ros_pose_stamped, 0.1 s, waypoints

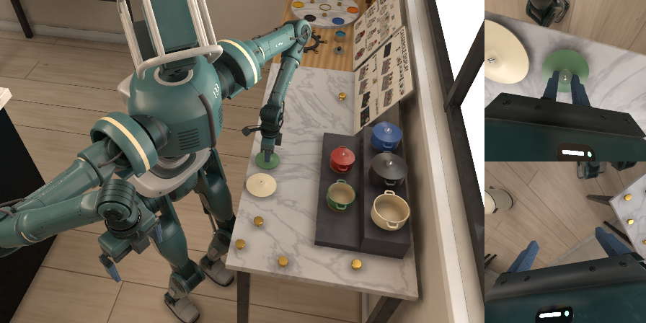R 275 -381 379, 0 0 -100, 0 100 0, 110. L 146 302 31, 0 0 -100, -48 88 0, 24. Base. Camera 737 -598 1216, -41 52 -75, 78 63 1
right_pose: {position: {x: 0.2751, y: -0.3812, z: 0.3794}, orientation: {x: 0.000, y: -1.000, z: 0.000, w: 0.000}}
right_gripper: {position: 0.1100}
left_pose: {position: {x: 0.1459, y: 0.3017, z: 0.0310}, orientation: {x: -0.249, y: 0.969, z: 0.000, w: 0.002}}
left_gripper: {position: 0.0238}
base: {forward: 0.0000, left: 0.0000, turn_left: 0.000}

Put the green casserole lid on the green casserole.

right_pose: {position: {x: 0.2749, y: -0.3813, z: 0.3797}, orientation: {x: 0.000, y: -1.000, z: 0.000, w: 0.000}}
left_pose: {position: {x: 0.1456, y: 0.3017, z: 0.0305}, orientation: {x: -0.254, y: 0.967, z: 0.001, w: -0.005}}
left_gripper: {position: 0.0000}
base: {forward: -0.0001, left: -0.0002, turn_left: 0.000}
